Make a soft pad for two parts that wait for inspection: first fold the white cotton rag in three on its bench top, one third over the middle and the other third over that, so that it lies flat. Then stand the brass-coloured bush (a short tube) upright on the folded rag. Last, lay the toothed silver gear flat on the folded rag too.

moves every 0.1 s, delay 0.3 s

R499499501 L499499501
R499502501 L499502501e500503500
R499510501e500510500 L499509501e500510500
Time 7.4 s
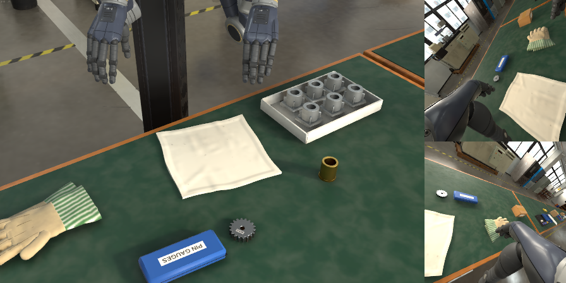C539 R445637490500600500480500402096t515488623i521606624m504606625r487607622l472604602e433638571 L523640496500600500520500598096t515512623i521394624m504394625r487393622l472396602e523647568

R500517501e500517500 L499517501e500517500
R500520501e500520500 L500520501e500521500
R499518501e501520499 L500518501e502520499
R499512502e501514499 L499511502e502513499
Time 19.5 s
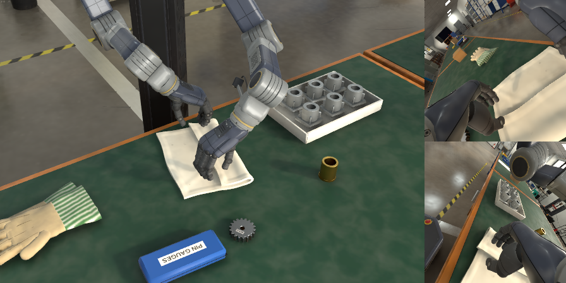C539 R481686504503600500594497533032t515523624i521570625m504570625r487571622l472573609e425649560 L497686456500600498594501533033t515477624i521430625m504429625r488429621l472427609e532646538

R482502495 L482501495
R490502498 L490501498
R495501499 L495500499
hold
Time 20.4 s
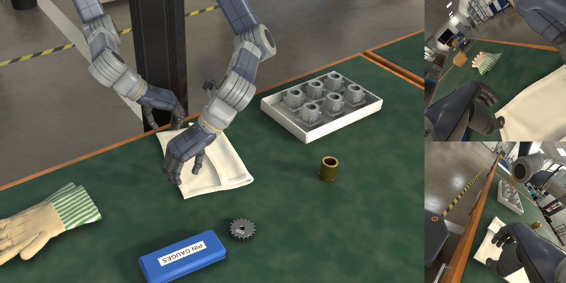C539 R467687500505600502594495533032t515523624i521570625m504570625r487571622l472573609e420650558 L483687452499600496594502533033t515477624i521430625m504429625r488429621l472427609e528646533

R500522500500499500500 L501521501500499500500
R499516500 L500516501
R499509501 L500509501
R499503502 L500503501
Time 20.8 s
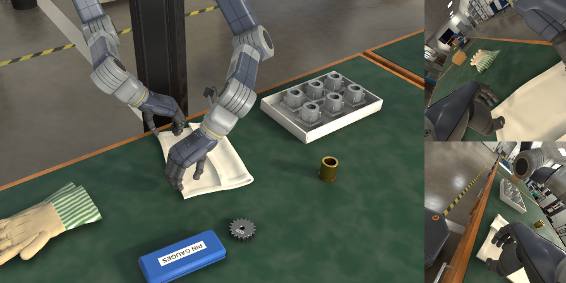C539 R468694500505600502594495534032t515523624i521570625m504570625r487571622l472573609e419651558 L484694453499600496594502534033t515477624i521430625m504429625r488429621l472427609e526648535

R499502501
Rt500504500i500497500m500496500r500495500l500496500 Lt500496500i500503500m500504500r500504500l500504500
R501502501i500496500m500495500r500494500l500495500 L500502501i500504500m500505500r500505500l500505500
R502502502t500504500m500495500r500494500l500495500 L501502502t500496500i500504500m500505500r500505500l500505500
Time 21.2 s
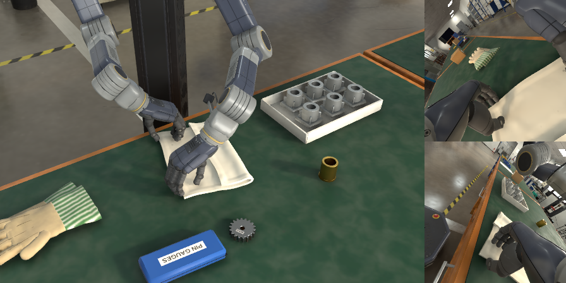C539 R467696500505600501594495534032t515523624i521570625m504570625r487571622l472573609e419651558 L484696453499600496594502534032t515477624i521430625m504429625r488429621l472427609e526648535

R502502503t500504500i500496500m500495500r500494500l500495500 L502502502t500496500i500504500m500505500r500505500l500505500
R502502503t500505500i500496500m500495500r500494500l500495500 Lt500496500i500504500m500505500r500505500l500505500
R502502503i500496500m500495500r500494500l500495500 L501502502t500496500i500504500m500505500r500505500l500505500
R502502502t500505500i500496500m500495500r500494500l500495500 L502502502t500496500i500504500m500505500r500505500l501505500
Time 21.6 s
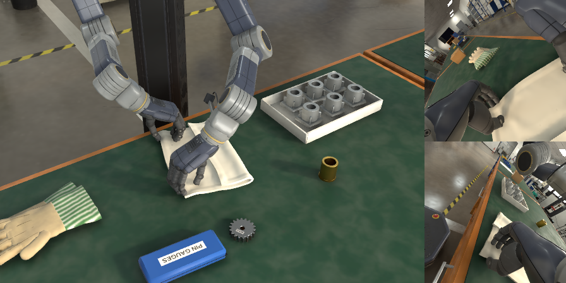C539 R468696500505600501594495534026t515525624i521566625m504565625r487564622l472568609e419651558 L485696453499600496594502534025t515474624i521434625m504434625r488434621l472432609e526648536

R502502502t500505500i500496500m500495500r500494500l500495500 L502502502t500496500i500504500m500505500r500505500l501505500
R502502503t500505500i500496500m500495500r500494500l500495500 L502502502t500496500i500504500m500506500r500505500l500505500
R502502503t501506500i500496500m500495500r500494500l500495500 L502502502t500496500i500505500m500506500r500505500l500505500
R502502503t501506500i500497501m500495500r500494499l501495500 L501502502t500496500i500505500m500506499r500505500l500505500
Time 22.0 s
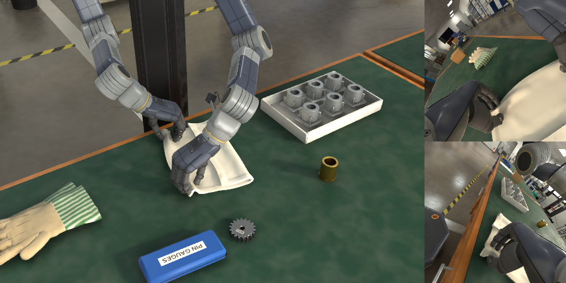C539 R470696500505600501594495534015t514530625i521560625m504559625r487556622l472560609e419651558 L486696453499600496594502534014t515469624i521439625m504441626r488441622l473439609e526648536

R502502503t501506500i500497501m500495500r500495499l501495500 L501502502t499496500i500505500m500506499r500505500l500505500
R502502502t500506500i500496500m500495500l500495500 L501502502t500496500i500505500m500506500r500505500l500505500
R501502502t500507500i500495500m500494500l500495500 Lt500495500i500506500r500505500l500505500
R500501502t500504499i500494500m500494500 L501501501t500494500i500507499m500506499r500504500e504499500
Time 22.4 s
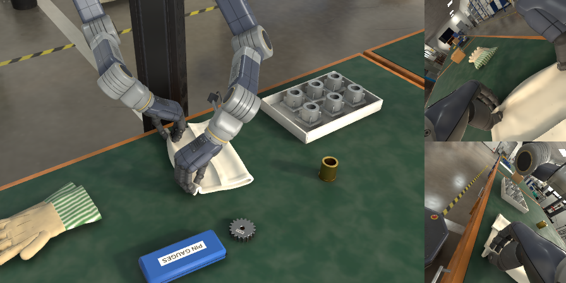C539 R471696501505600501594495534004t515535625i521555626m504553625r487549621l473554609e420651559 L487696454499600496594502534005t515465624i521444626m504447626r488447622l472446609e526648537

R501495502i500494498m501498499 L503495502t500498499i500508498m500502498e505498500
R504488503t501512497m501496498 L506488503t500490497m500506497e505497501
R508479505t502520494i499493497m501495497 L509479504t501482494i498510496m501508496
R512475507499500501500t502525492i499490497m500493497e511495501 L512474507501500500500t501477492i498512495m501508496
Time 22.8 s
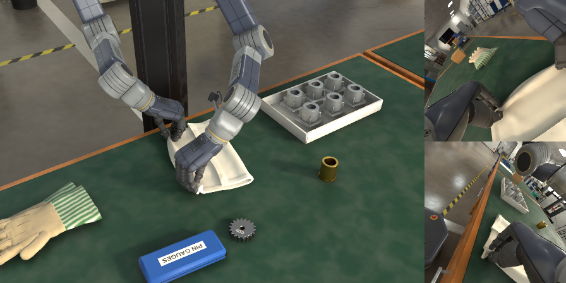C539 R471695501505600501594495534002t514534626i521551626m503550627r487548621l472549609e420651559 L488695454499600496594502534002t515466626i522448626m504449627r488452622l472450609e528648537

R518478509499500502500t502525491i499489496 L518477509502500499500
R521483510499500502500m501493496 L521483509502500499500
R514491506500500502500i499489495m502492496 L514491505
R504497502500500501500 L504497502501500500500
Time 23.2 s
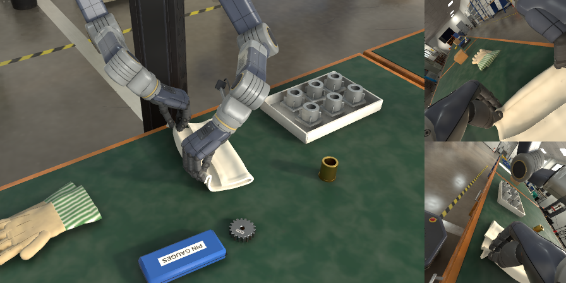C539 R477686503503600501594497534000t515537626i521551626m503551627r487548621l472549609e424649559 L494686456500600497594501535000t515465625i522448626m504451626r488453622l472451609e531647538

Rt502525491
hold
R499500502
hold
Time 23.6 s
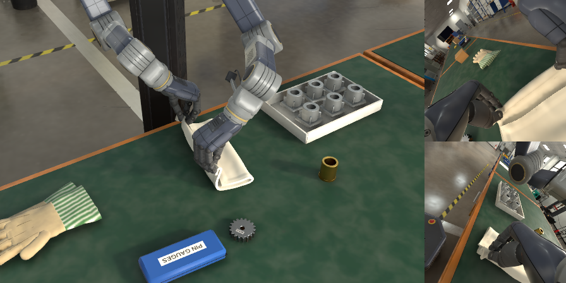C539 R481683504501600500594499534000t515536626i521550626m505551627r487548621l472549609e426648559 L497683457500600499594501535000t516465625i522448626m504451626r488453622l472451609e533646538

hold
hold
R511500506 L511499505
R523501510499500501500 L523500510501500500500
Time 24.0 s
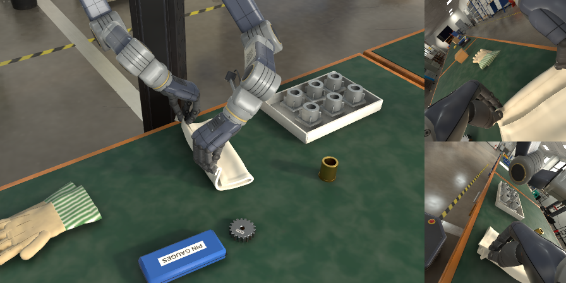C539 R481683505501600500594499534000t515536626i521550626m505551627r487548621l472549609e425648559 L497683457500600499594501535000t516465625i522448626m504451626r488453622l472451609e532646538

R525506511 L525506511
R520513509 L520513509
R512515506500500500500 L512515506
R505512503t502524491i499490496m500493496 L506513503i498511496m501507497
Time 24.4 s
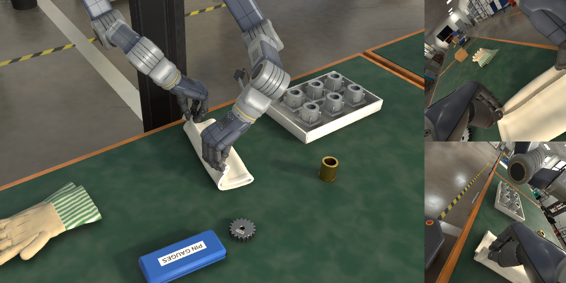C539 R489685507500600500594500534000t515536626i521550626m505551627r487548621l472549609e428647560 L505685460500600499594501535000t516465625i522448626m504451626r488453622l472451609e534646541

R501507501t501516494i500497498m499499497r500505501l499505501 Lt501486495i499505498m500501498r499494501l499495501
Rt501500498i500510501m499511500r500511501l498516501 Lt500501498i499491500m500490499r500488501l499487501
Rt500488499i500518500m500515500r499519501l500522500 Lt500510499i499484501m500484500r499479500l499480501
Rt500486499i499519499m500518500r500514500 Lt499513500i499481499m501480501r500484499l500485500
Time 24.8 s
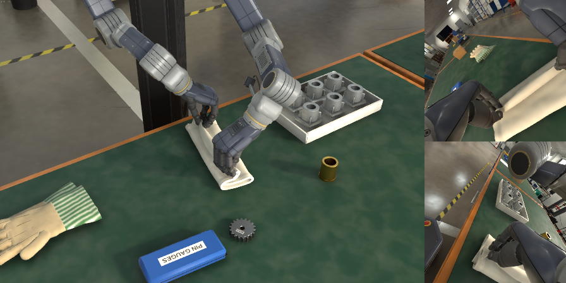C539 R492690509500600500594500534000t515536626i521551626m504551626r487548621l472550609e429647560 L509690462500600500594501535001t516465625i522449626m504450626r487452622l472450609e533647543

Rt500487500r501508499l501508499 Lm500487500r501490499l501493499
R499499501t500495499i500505499m500505499r501507499l501503499 Lt500505500i500494499r501495500l502495499
Rt500499500 Lt500501500i500499500m500499499l501496499
Ri500499500r500504500 Lr500498500
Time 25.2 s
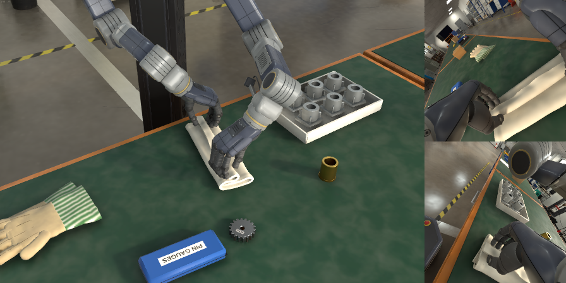C539 R492690509500600500594500534030t515524624i521570625m504570626r487566622l472571610e428647560 L509690462500600500594500535031t515476624i521430626m504430626r487432622l471431610e534647543

hold
hold
hold
hold
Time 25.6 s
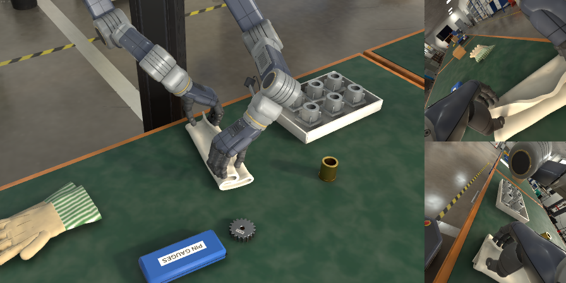C539 R492690509500600500594500534032t515523624i521570625m504570625r488571621l473572609e428647560 L509690462500600500594500535033t515477624i521429626m504430625r488429622l472427609e534647543

hold
R505497503 L505498503
R511495506 L511495505
R519491509 L519491508
R524486511 L524487510t500504500i500496500m500496500r500496500l500496500e512493505
R524476512 L526479511t500512500i500488500m500488500r500488500l501491500
R517467514 L526472510500499499500t500513500i500487500m500487500r500488500l501489500
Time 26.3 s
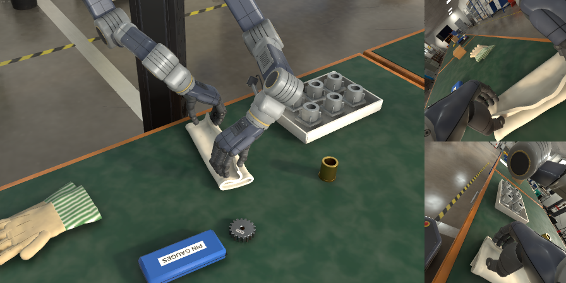C539 R496689510500600500594500534032t515523624i521570625m504570625r488571621l473572609e431645560 L512689463500600500594500535033t515477624i521429626m504430625r488429622l472427609e535647545

R493469519500501500500 L532472506500497499500r500491500
R469477525500503500500e487519522 L540476503501494500500
R455485526500503500500e479524525 L545484500501491500500l500497500
R450490524501503500500 L548491498500490500500r500499500l499497500
